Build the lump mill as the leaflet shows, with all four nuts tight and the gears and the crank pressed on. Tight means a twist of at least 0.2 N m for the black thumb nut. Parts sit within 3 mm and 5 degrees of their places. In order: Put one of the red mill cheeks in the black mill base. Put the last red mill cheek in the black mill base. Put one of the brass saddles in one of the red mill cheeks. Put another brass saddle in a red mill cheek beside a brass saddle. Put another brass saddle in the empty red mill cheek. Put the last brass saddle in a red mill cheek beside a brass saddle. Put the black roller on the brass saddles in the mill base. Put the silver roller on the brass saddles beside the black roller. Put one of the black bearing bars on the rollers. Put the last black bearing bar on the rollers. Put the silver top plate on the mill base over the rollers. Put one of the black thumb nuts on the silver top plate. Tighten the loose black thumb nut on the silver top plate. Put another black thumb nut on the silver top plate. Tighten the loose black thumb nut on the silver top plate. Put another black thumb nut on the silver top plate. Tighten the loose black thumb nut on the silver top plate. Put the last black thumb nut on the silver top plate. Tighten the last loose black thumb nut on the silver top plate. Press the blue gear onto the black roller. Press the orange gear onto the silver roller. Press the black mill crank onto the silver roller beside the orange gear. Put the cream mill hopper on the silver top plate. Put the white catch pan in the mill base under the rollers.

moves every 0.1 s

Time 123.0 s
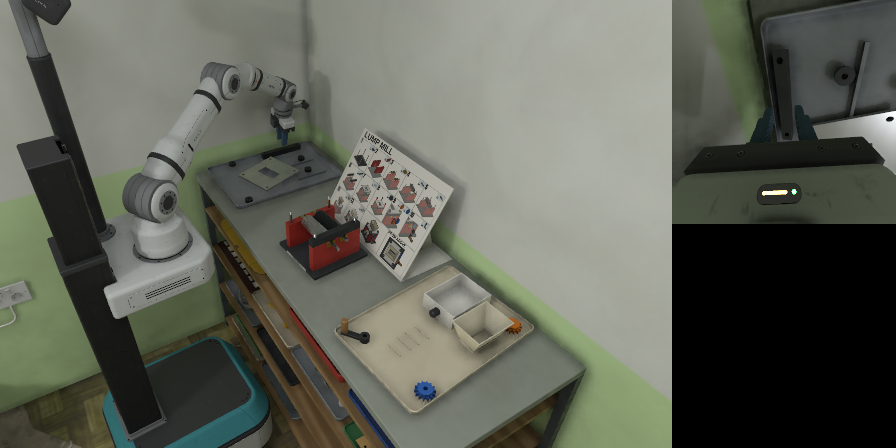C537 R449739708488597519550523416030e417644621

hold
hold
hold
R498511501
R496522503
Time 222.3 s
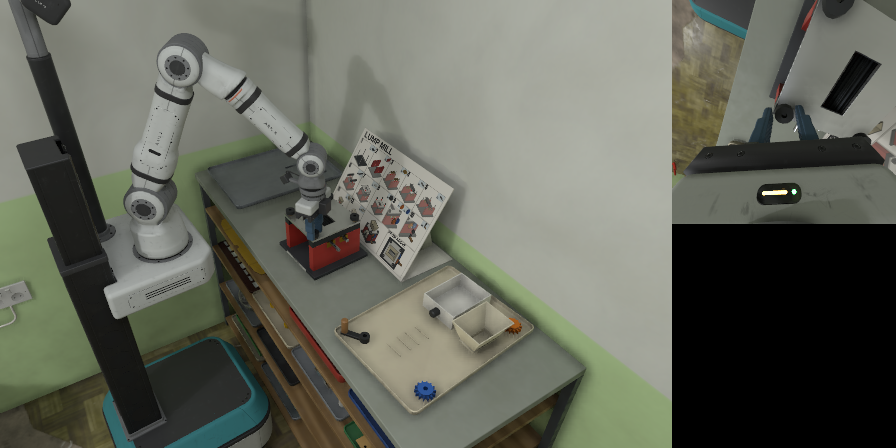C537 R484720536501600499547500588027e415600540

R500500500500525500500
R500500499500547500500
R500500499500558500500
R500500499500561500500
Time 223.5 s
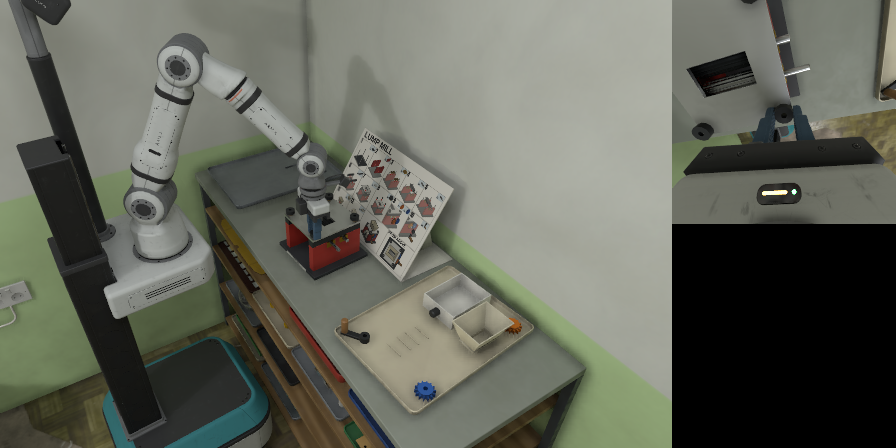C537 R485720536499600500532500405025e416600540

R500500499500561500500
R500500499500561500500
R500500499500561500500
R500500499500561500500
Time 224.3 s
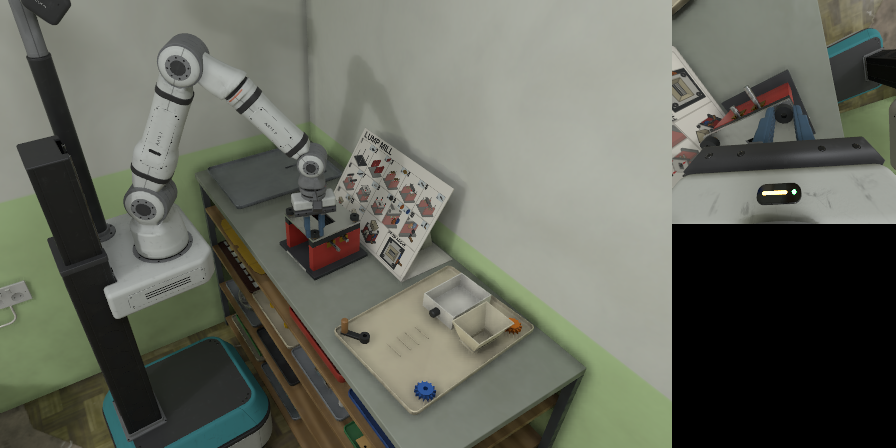C537 R486720535500600501401500487025e416600540

R500500499500561500500
R500500499500557500500
R500500499500537500500
R500500499500516500500
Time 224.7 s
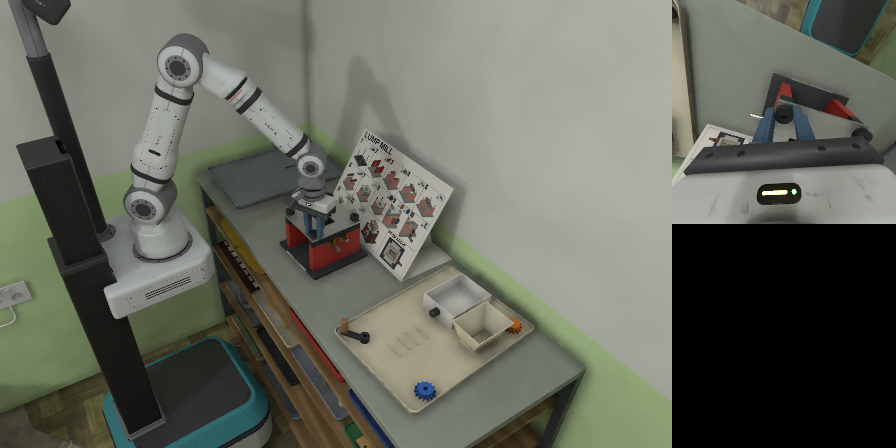C537 R485720535500600501417500556026e416600540

hold
hold
R501500500500501500534
hold
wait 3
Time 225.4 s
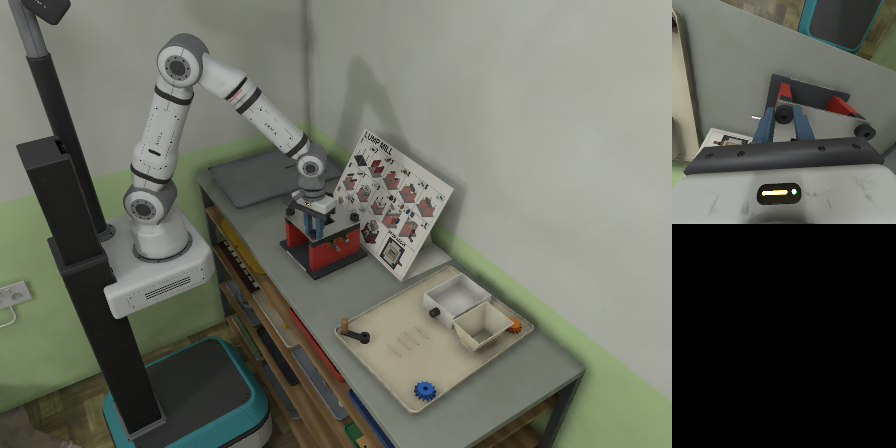C537 R485720535500600501419500559026e416600540

hold
hold
hold
hold
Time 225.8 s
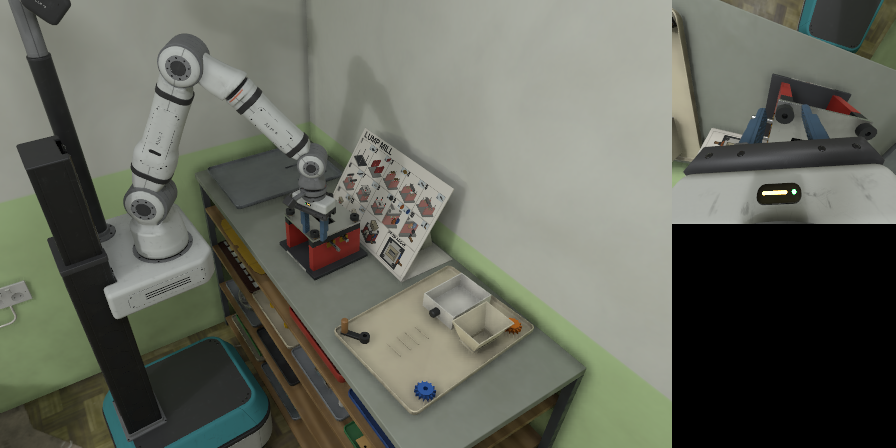C537 R485720535500600501420500559054e416600540

hold
hold
hold
R500498500
R500491500
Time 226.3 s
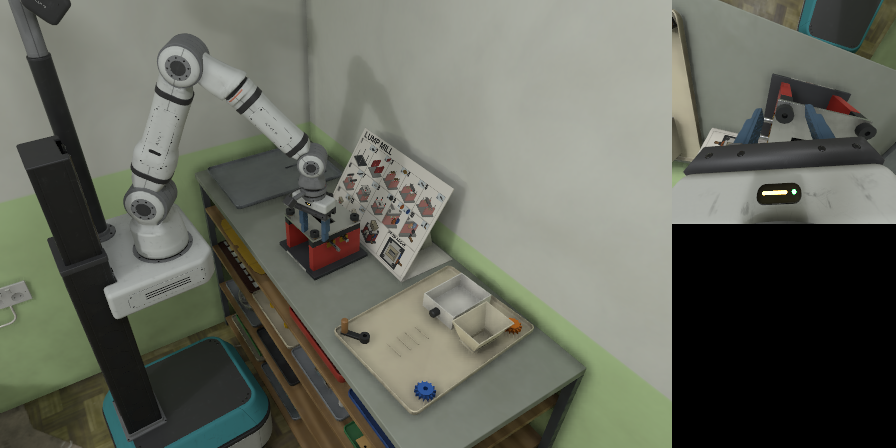C537 R485720535500600501420500559060e416600540

R500482500
R500472500
R500464500
R501458500
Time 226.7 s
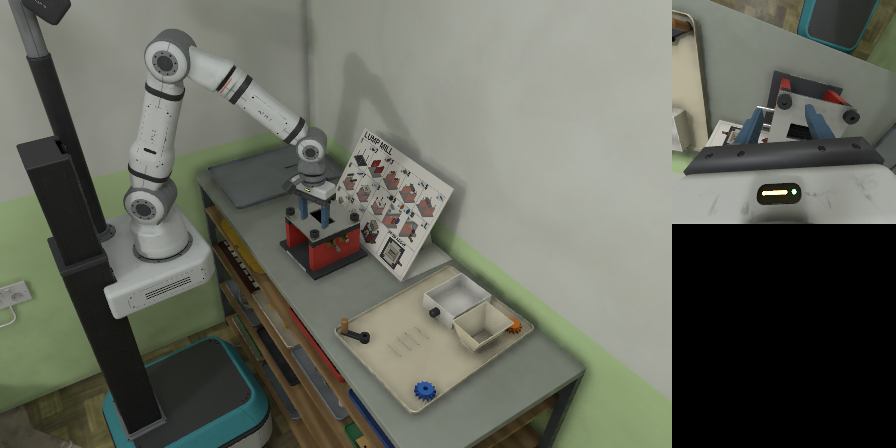C537 R485707535501600501420500559060e409597540

R502459500
R504479500
R504502500
R503509500
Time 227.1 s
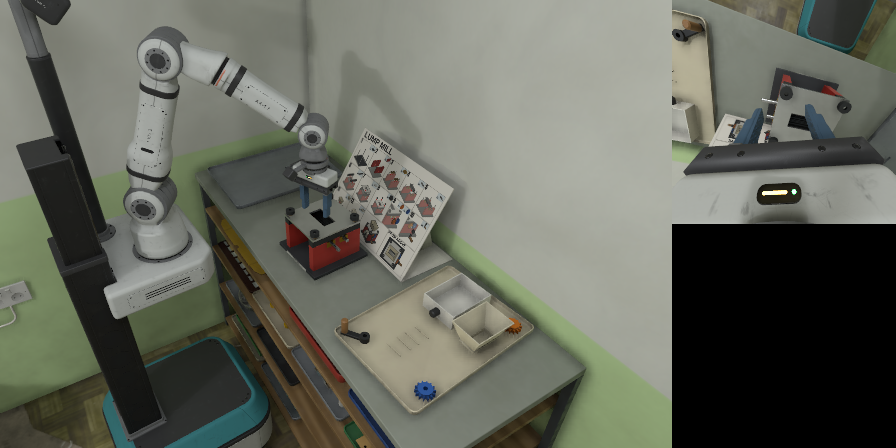C537 R487701535500600501420500559060e405596541

R501504500
hold
hold
hold
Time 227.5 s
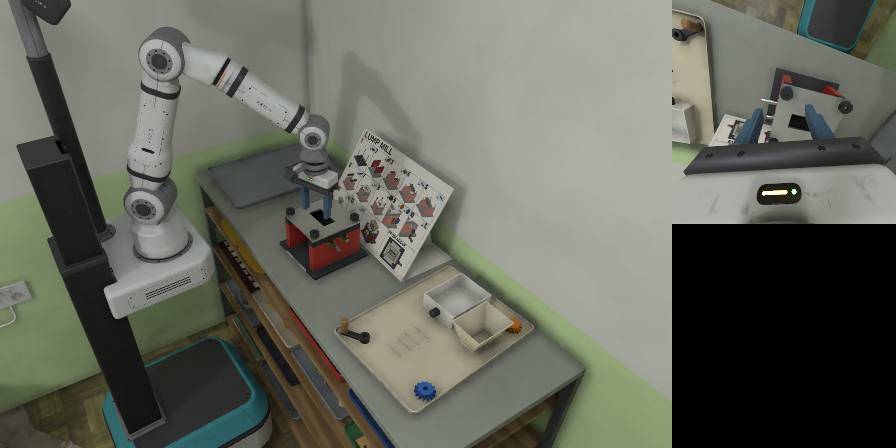C537 R487701535500600501420500559060e406596540

B499500504
B498500511
B496500521
B494500532
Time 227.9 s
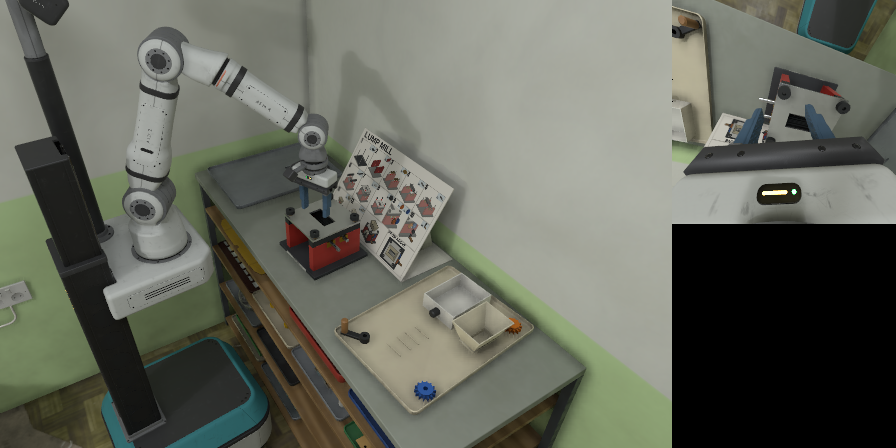C537 R486701537500600501418500558060e405596541

B493500543
R500500501 B491500554
B490500564
B488500575
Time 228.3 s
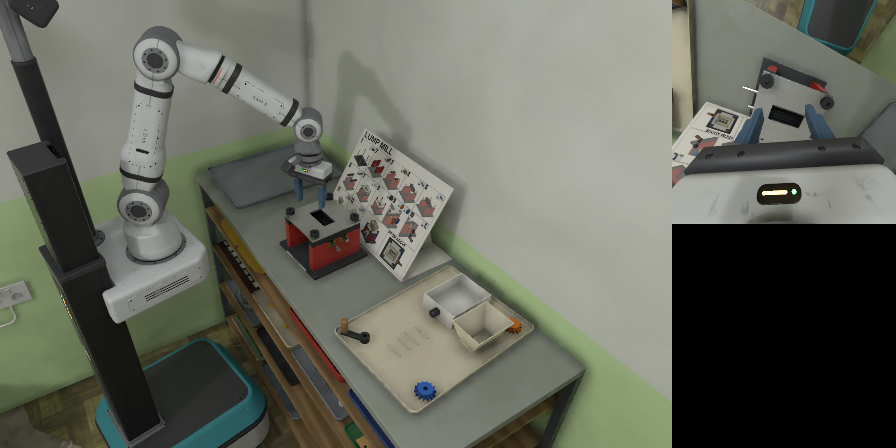C537 R482701547500600501413500549060e402597542

R499500500 B487501583
B486501594
B486501602
R500499501 B485502610
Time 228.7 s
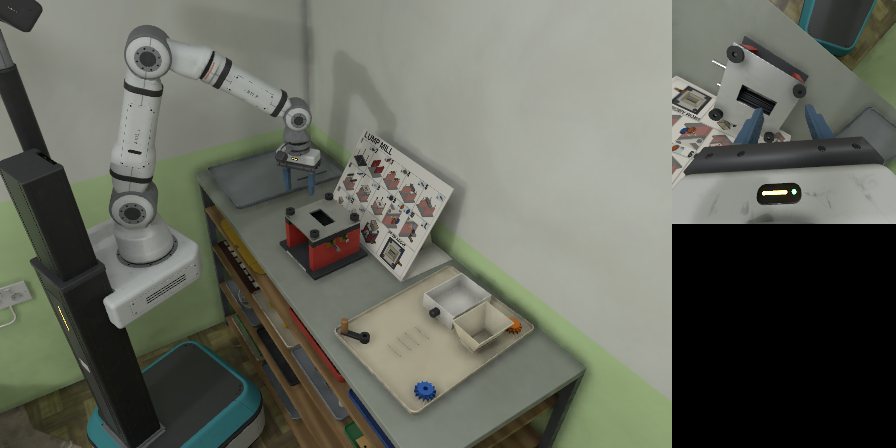C537 R474701563500600501406500533060e396596544

R500500502500499500500 B483500618
B482501625
B483503628
B482501634
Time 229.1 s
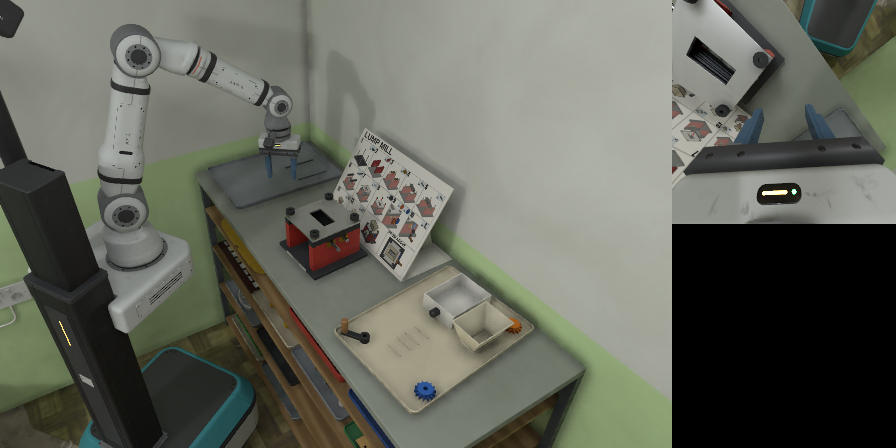C537 R459701583500600501401500510060e388596546

B482501636
B483503635
R498500504 B482502635
B480499635
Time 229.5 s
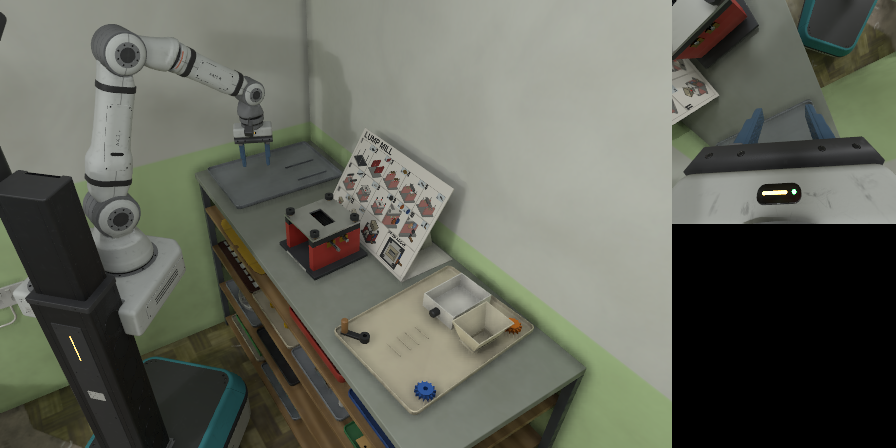C537 R438701600500600501401500484060e379596546

B483504626
B484505622
B482501618
B486504611
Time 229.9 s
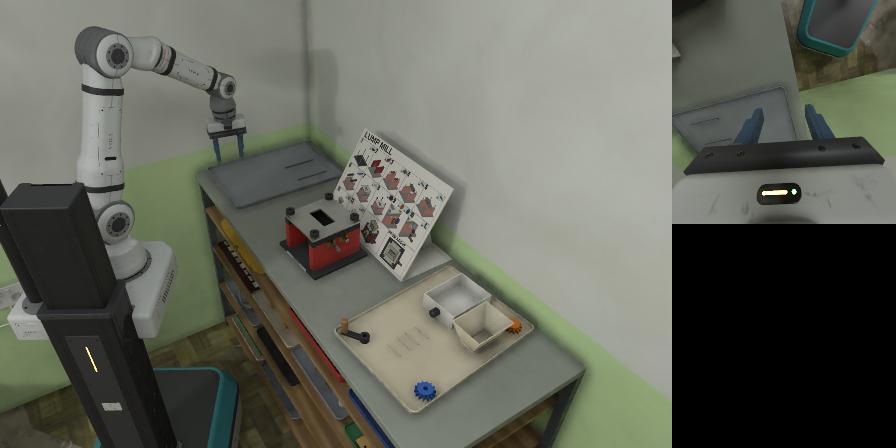C537 R416701610499600501408499462060e370596545

B488507602
R496501503 B486503591
B487504584
B490508572
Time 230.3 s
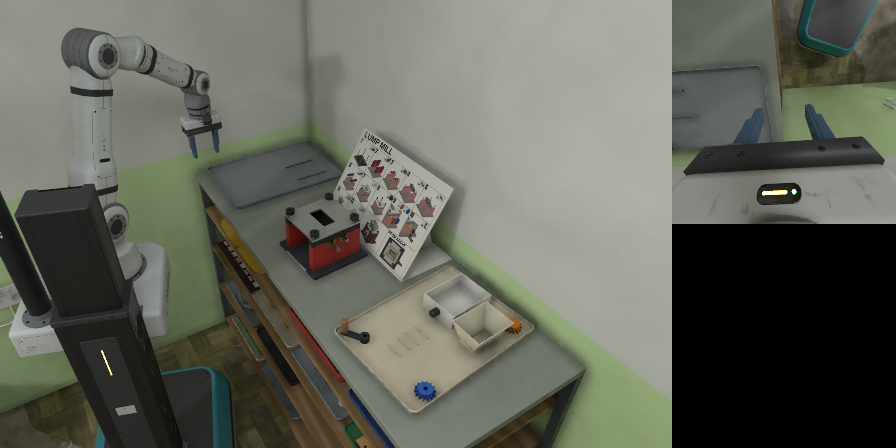C537 R396701616499600501416500446060e363596543

R495501503500500499500 B489506565
B490505557
B492508544
R497500502 B494508534
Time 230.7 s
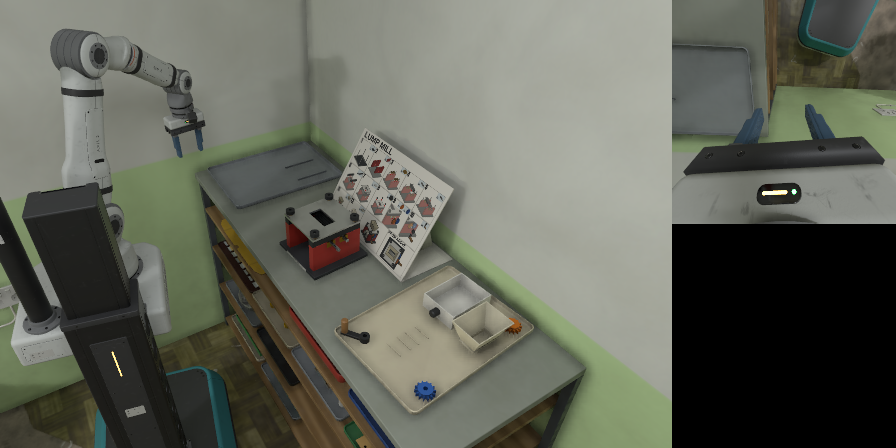C537 R385701618500600501422500438060e359596542

B495507524
R503499499500501500500 B494508516
R500500500 B488508511
B481508511
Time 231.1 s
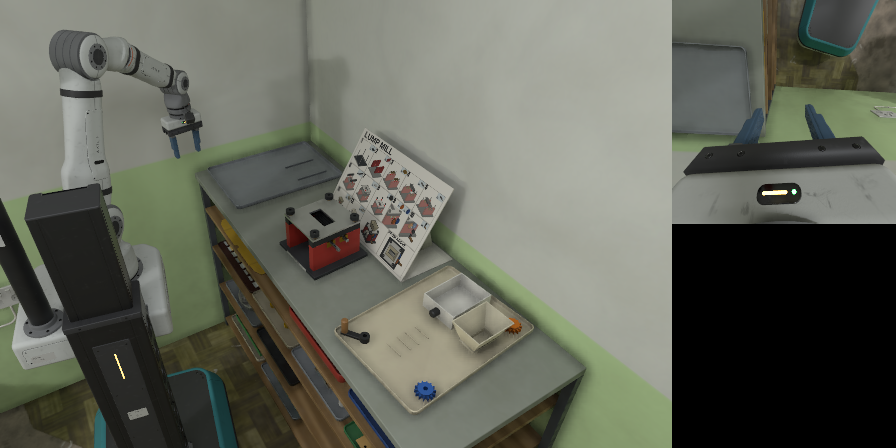C537 R385701616500600501422500437060e359596539

B475508511
B468507513
B462506516
B456505518
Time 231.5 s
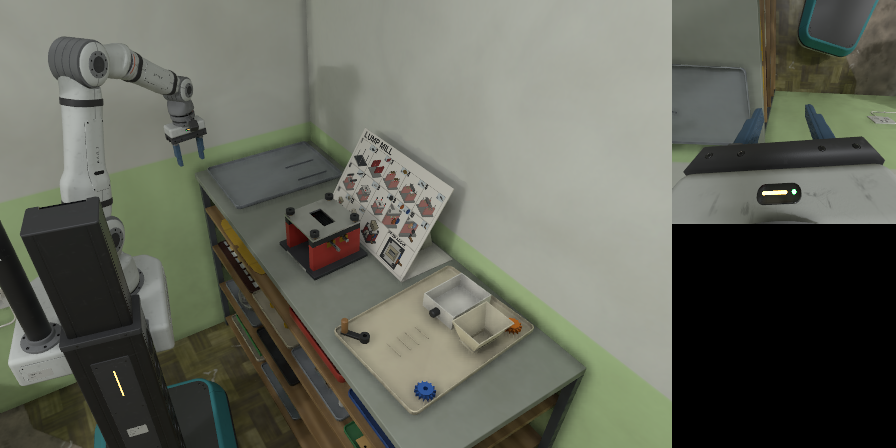C537 R391701602500600501422500438060e363596528

B452504519
B448504520
B444503521
R500499499 B441502522
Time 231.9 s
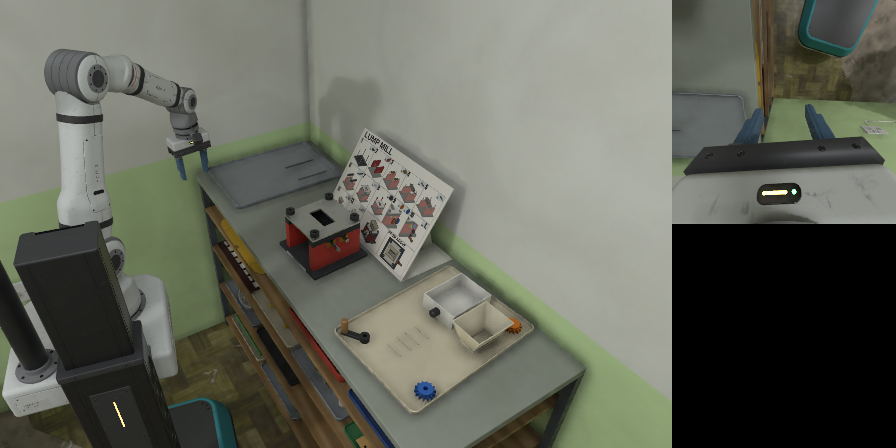C537 R398701582500600501422500438060e370596508

B440501522
B439500523
B439499522
B441499521
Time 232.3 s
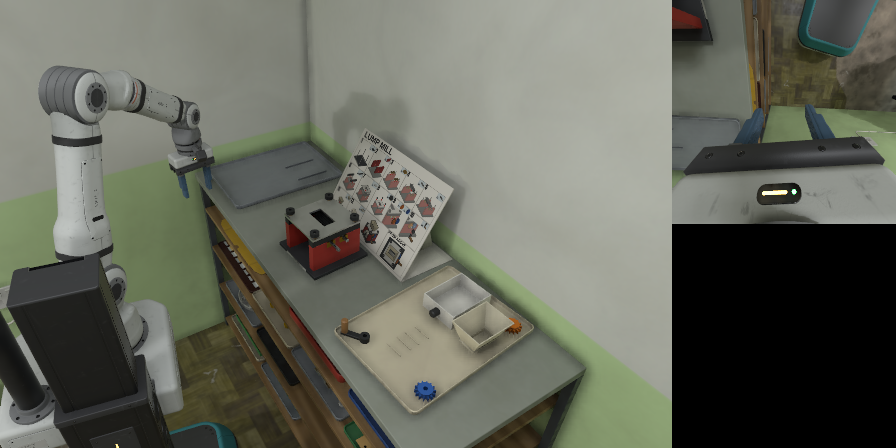C537 R404701558500600501423500437060e378596484

B443499519
B445498518
B449497517
B454497515
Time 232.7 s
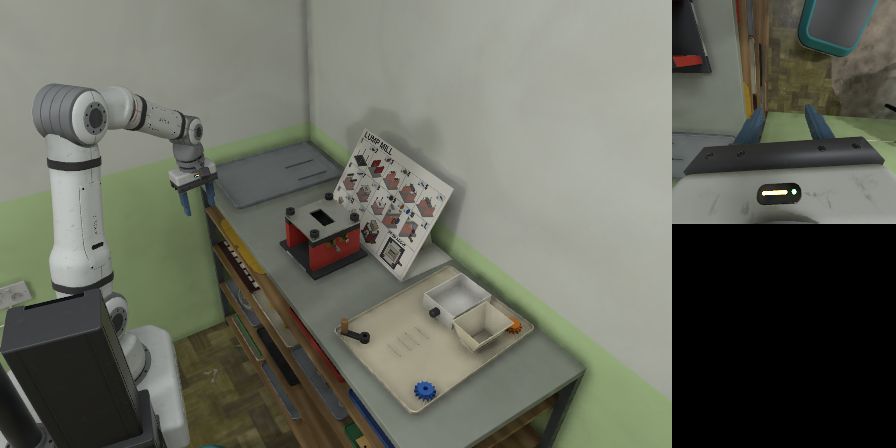C537 R410701538500600501424500435060e385596463

B459497512
R500501501 B465497509
B471497507
B477497505
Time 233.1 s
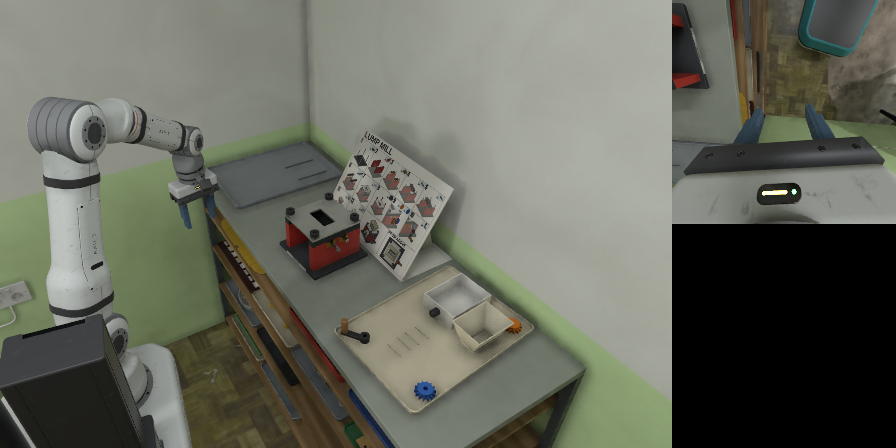C537 R413701525500600501425500434060e389596449

B484497503
B492497501
B497496497
B497496488
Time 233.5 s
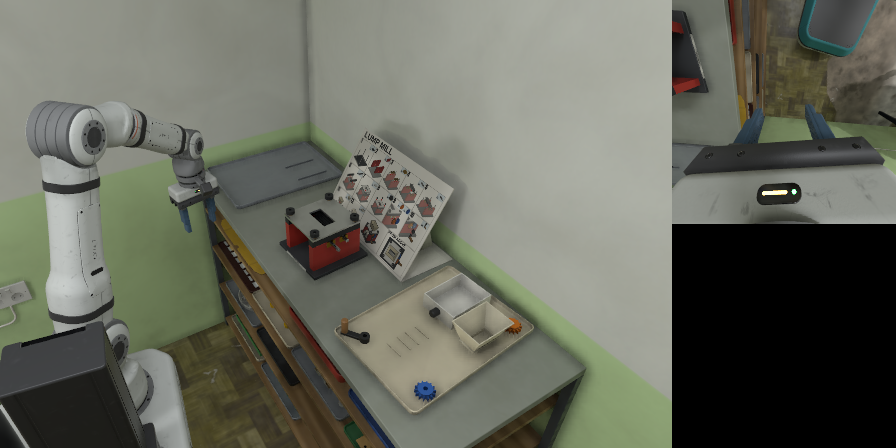C537 R413701522500600501425500434060e391596444

B494497475
R501499499 B491497457
B488497440
R502500500 B485497424
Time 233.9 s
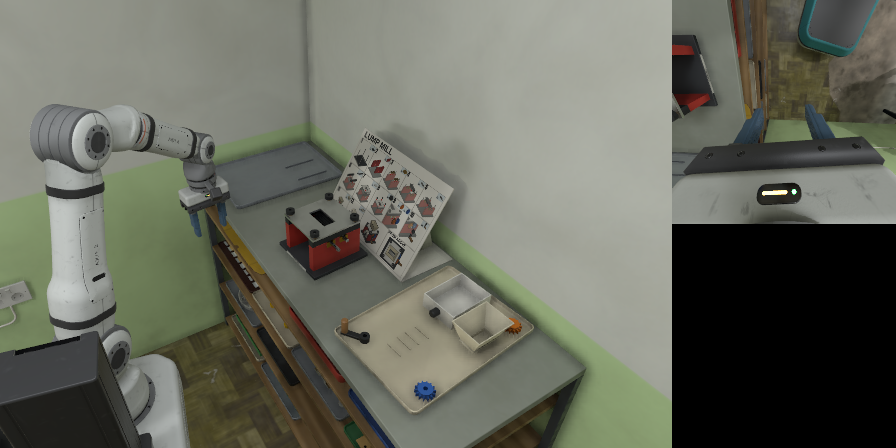C537 R423701516500600501421500439060e394596441

B483497410
B482497396
B481497385
R501500500 B479499375
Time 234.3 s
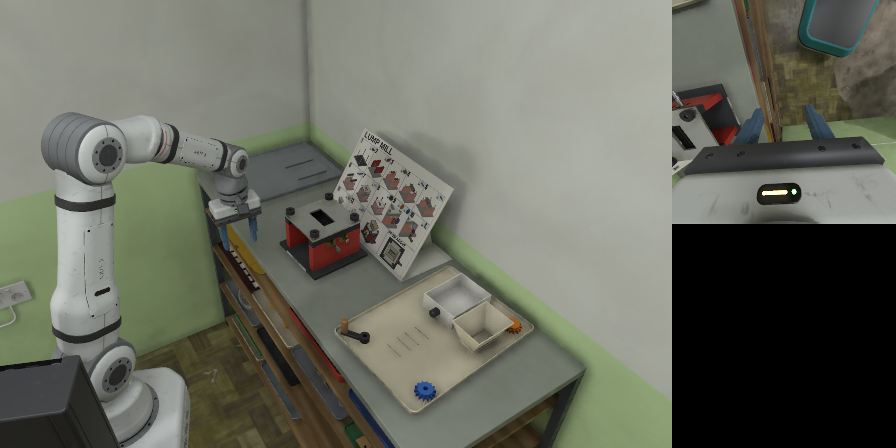C537 R444701501500600501411500454060e402596432

B479498371
B480497370
B481497370
R500501500 B480500374
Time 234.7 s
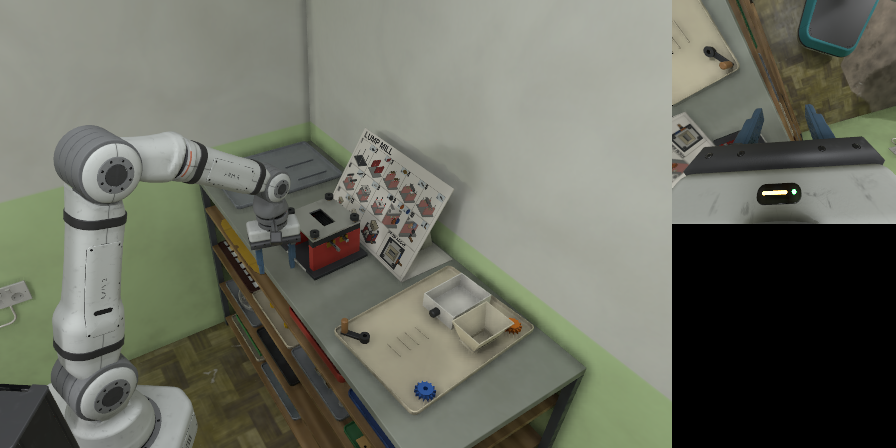C537 R468701476500600501403500476060e411596419

B484497383
B489494397
B488499415
R495498500 B489500430
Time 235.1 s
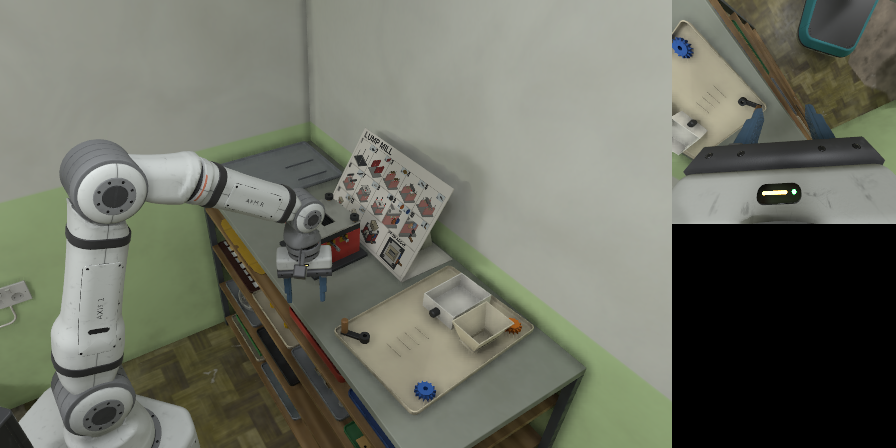C537 R483701452500600501400500496060e417596408

B493497447
R504503503 B496497462
hold
R496498500
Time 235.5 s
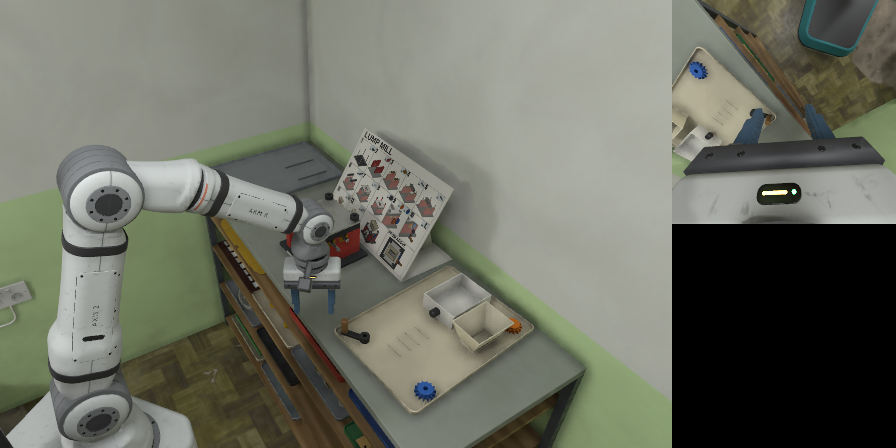C537 R488701445501600501400501503060e419596404

R501501502
hold
hold
hold
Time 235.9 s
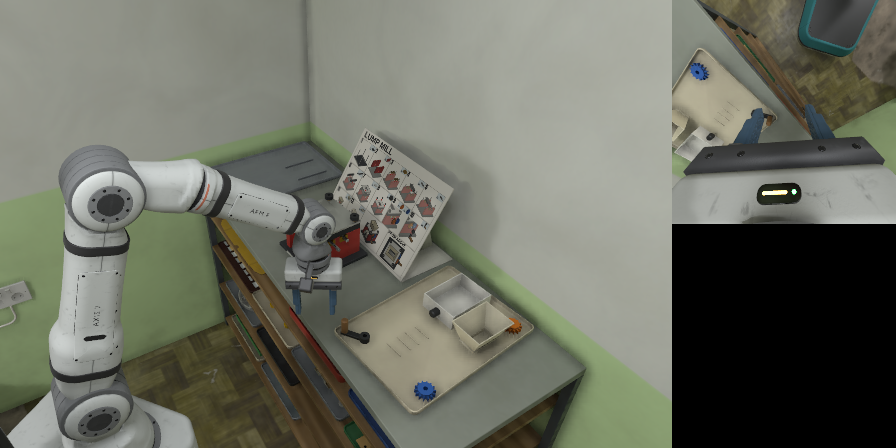C537 R489701445500600501400500503060e419596404

hold
hold
hold
hold
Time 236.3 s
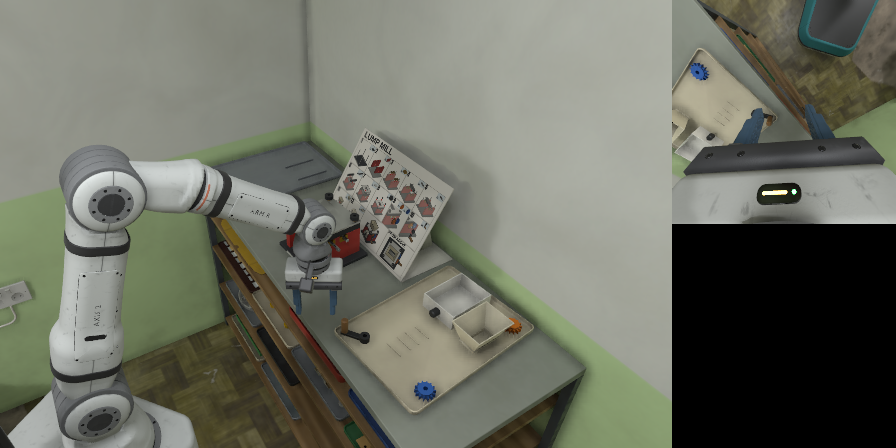C537 R489701445500600501400500503060e419596404

B500500499
B504500494
B511500484
B519500472
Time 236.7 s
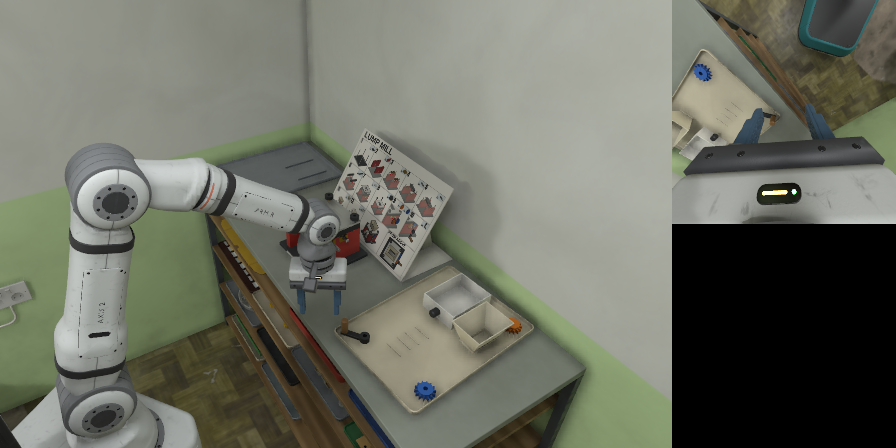C537 R492701445501600501400500506060e421596405

B526500460
R501500500 B534499448
B541499438
B546498428
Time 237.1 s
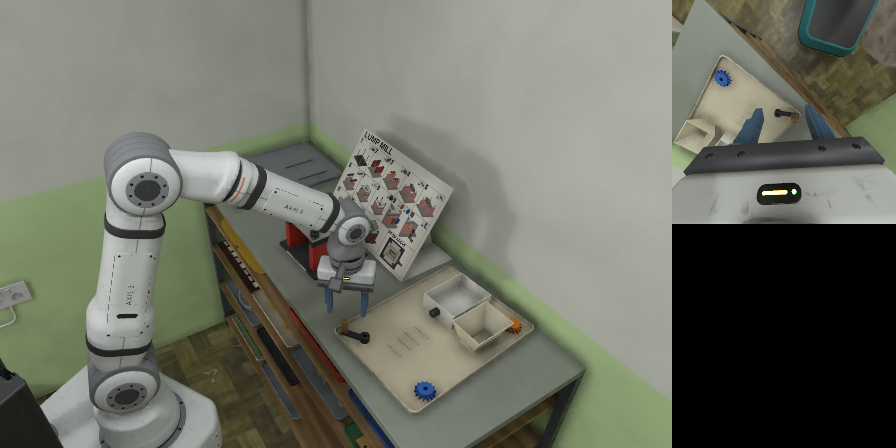C537 R508701444501600501402500519060e430596413

R501501500 B548498419
B551496412
B552494410
B550494408
